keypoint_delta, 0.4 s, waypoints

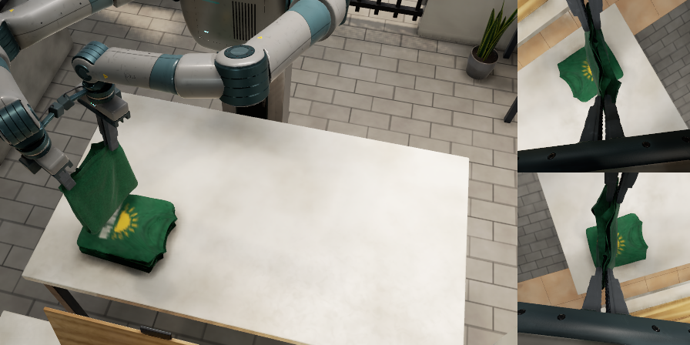R -452 1086 686, 8 99 9, 79 0 -61, 7. L -364 1086 800, -7 99 -9, -79 0 61, 5. Base. Camera 1405, 0 84 55, 100 0 0

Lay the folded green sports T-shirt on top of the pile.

R484529468460496499470502521 L417530499478496490495502507 B500500500
